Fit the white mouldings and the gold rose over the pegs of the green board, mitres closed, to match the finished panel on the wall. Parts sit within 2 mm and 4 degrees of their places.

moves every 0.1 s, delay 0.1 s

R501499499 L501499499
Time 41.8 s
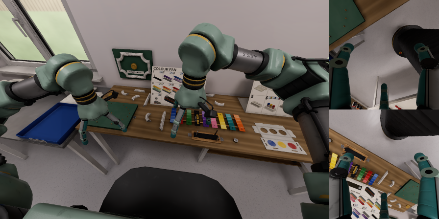C544 R517576316500600500401500513142t500418647i571541647m429541647e585534309 L436591318500600500599500487142t500582647i571459647m429459647e373551296 E507544

R501501499 L501501499
R501508499e500510500 L501508499e501510501
R501517498e500519500 L501517498e501519501
R501527498e500528500 L501526498e501527501
R501530499e500531500 L501530499e501530501
R501530499e500531501 L501530499e501530501
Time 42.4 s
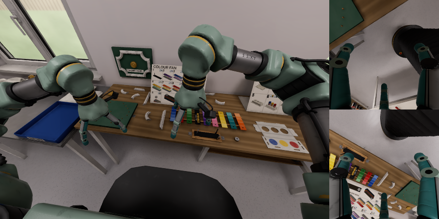C544 R517577316500600500401500513142t500418647i571541647m429541647e585535310 L436592318500600500599500487142t500582647i571459647m429459647e373552296 E507544

R501526499e500527500 L501526499e501527501
R501522498e500524500 L501521499e501524501
R501516498e500520499 L501515499e501520502
Le501513502
hold
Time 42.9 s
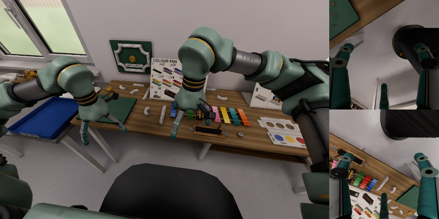C544 R517577316500600500401500513142t500418647i571541647m429541647e585535309 L436592318500600500599500487142t500582647i571459647m429459647e373552296 E507544

hold
hold
L501500498
R501500499
R503500499 L501500501t500496500i496502500m504502500
R514500499 L505503511500499500500t500491503i488507504m512507504
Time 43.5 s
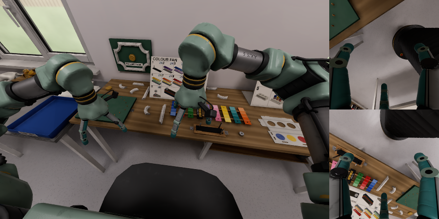C544 R517576316500600500401500513142t500418647i571541647m429541647e585534309 L436591318500600500599500487142t500582647i571459647m429459647e373551296 E507544

R528500499500499500500 L510508523501497500500t500497500i497502500m503502500
R547501500 L516515538501495500500t500497499i498501499m502501499
R559501500500498500500 L519520548500494501500t500495498i496502498m504502498
R565501499 L521522555500494501500t500490499i492505499m508505499
R563500497500498500500 L522521557501494500500t500490500i491505500m509505500
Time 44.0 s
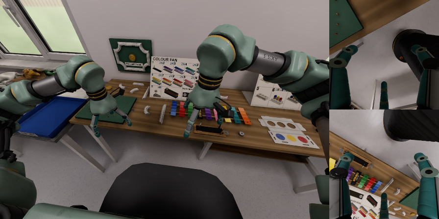C544 R531577317500600500401500511142t500418647i571541647m429541647e598535303 L441596330500600500600500492130t500574647i563464647m437464647e379554303 E507544

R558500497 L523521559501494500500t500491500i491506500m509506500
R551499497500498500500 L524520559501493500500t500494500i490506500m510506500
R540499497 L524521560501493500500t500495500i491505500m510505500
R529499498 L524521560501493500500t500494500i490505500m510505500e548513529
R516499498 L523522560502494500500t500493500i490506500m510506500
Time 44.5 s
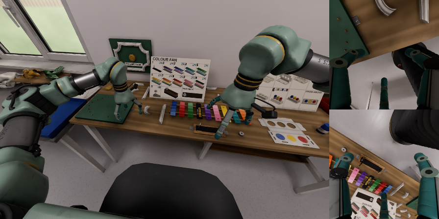C544 R553577316500600500400500509142t500418647i571541647m429541647e617535288 L449605353500600499600500501101t500561647i549472647m451472647e394557316 E507544

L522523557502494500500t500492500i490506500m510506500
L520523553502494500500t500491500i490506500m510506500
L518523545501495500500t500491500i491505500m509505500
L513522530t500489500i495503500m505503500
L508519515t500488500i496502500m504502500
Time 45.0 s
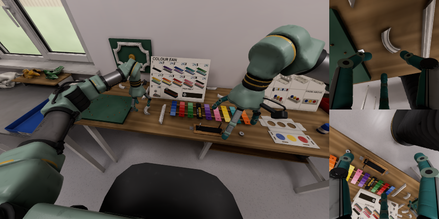C544 R559577315500600500400500509142t500418647i571541647m429541647e620535284 L460616380500600499599500512068t500548647i534481647m467481647e416561326 E507544

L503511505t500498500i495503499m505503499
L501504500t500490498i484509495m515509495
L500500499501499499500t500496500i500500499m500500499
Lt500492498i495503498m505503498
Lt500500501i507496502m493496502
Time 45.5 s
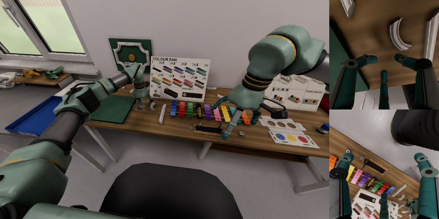C544 R559577315500600500400500509142t500418647i571541647m429541647e620535284 L462622385500600500599500512043t500535646i523487645m477487645e421564327 E507544

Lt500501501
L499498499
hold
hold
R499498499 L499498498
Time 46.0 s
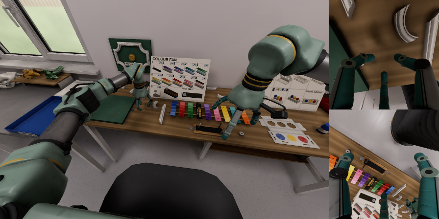C544 R559577315500600500400500509142t500418647i571541647m429541647e620535284 L462622385500600500599500513051t500534647i529483646m471483646e421564327 E507544

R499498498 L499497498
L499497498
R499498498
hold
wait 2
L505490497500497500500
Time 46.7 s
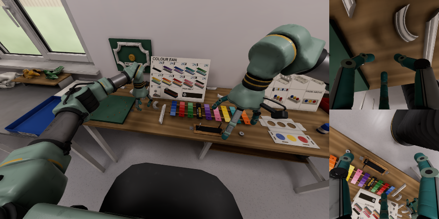C544 R559577315500600500400500509142t500418647i571541647m429541647e620534284 L462621385500600500599500513052t500534647i529483646m471483646e420564327 E507544

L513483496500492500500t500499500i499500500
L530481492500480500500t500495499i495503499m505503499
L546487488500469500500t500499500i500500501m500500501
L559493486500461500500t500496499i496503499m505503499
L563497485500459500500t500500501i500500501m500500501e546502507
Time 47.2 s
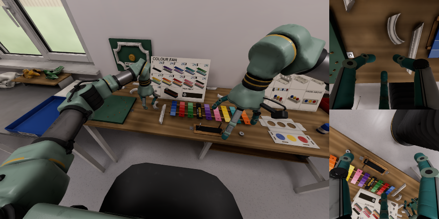C544 R559577315500600500400500509142t500418647i571541647m429541647e620534285 L470616383500600500594499533046t500531646i527485646m473484646e425562328 E507544

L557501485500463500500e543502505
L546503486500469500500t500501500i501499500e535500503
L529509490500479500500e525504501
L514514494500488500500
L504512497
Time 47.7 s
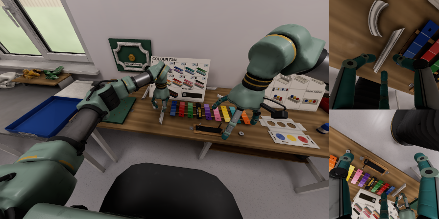C544 R559577315500600500400500509142t500418647i571541647m429541647e619534285 L494618377500600500564500576046t500531646i527485646m473484647e440563330 E507544

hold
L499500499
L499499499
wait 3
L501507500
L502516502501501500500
